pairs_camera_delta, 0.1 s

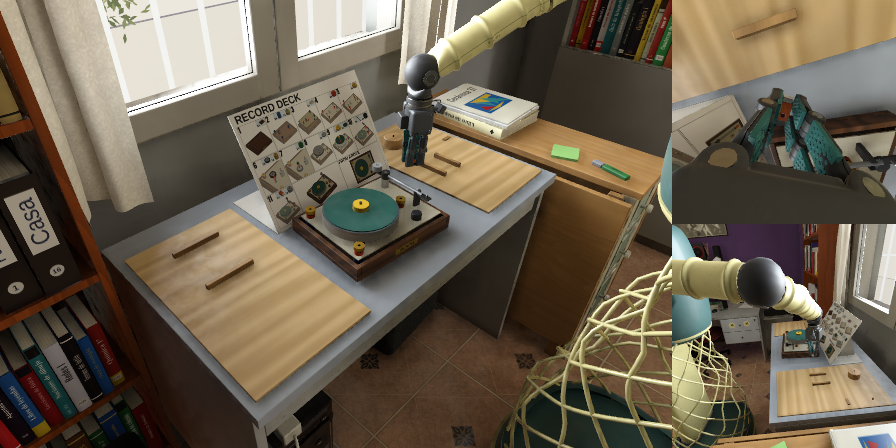R 206 -178 1278, 0 79 61, 21 60 -77, 15. Base. Camera 734, -1 -79 -61

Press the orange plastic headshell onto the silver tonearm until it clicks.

position x=+2 y=+12 z=-26 rotation rx=-0.4 ry=+7.1 rz=+5.5 grip=-15 | base forward=+0 left=+0 turn_left=+0.0
